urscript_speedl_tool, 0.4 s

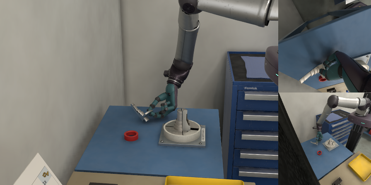R 29 651 1414, -83 28 -47, 39 91 -15, 0, tips 20 40 124, 19 57 125, 6 52 124, -10 43 56, -22 42 51. Base. Camera 690, -1 37 93, 100 3 0

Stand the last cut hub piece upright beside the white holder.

speedl(in_tool([0.001, 0.010, 0.004, -0.04, 0.01, -0.03]), a=5)
rq_move(255)
set_thumb([-0.008, -0.011, 0.008])
set_index([0.002, -0.001, 0.000])
set_middle([0.001, 0.007, 0.005])
set_ring([0.000, 0.000, 0.000])
set_little([0.000, 0.000, 0.000])
set_base([0.000, 0.000, 0.000])
